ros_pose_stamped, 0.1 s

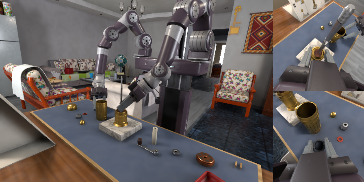R 416 -205 41, 44 55 -71, 78 -62 0, 41. L 466 17 126, 36 -61 -71, -86 -51 0, 44. Base. Camera 894 413 344, -78 -58 -25, -61 79 5
right_pose: {position: {x: 0.4161, y: -0.2054, z: 0.0412}, orientation: {x: -0.833, y: -0.400, z: -0.344, w: 0.168}}
right_gripper: {position: 0.0411}
left_pose: {position: {x: 0.4662, y: 0.0167, z: 0.1263}, orientation: {x: 0.804, y: -0.455, z: 0.333, w: 0.189}}
left_gripper: {position: 0.0437}
base: {forward: 0.0000, left: 0.0000, turn_left: 0.000}

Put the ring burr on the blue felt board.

right_pose: {position: {x: 0.4159, y: -0.2049, z: 0.0373}, orientation: {x: -0.833, y: -0.400, z: -0.344, w: 0.166}}
right_gripper: {position: 0.0352}
left_pose: {position: {x: 0.4703, y: 0.0107, z: 0.1240}, orientation: {x: 0.804, y: -0.454, z: 0.335, w: 0.189}}
base: {forward: 0.0000, left: -0.0001, turn_left: 0.000}
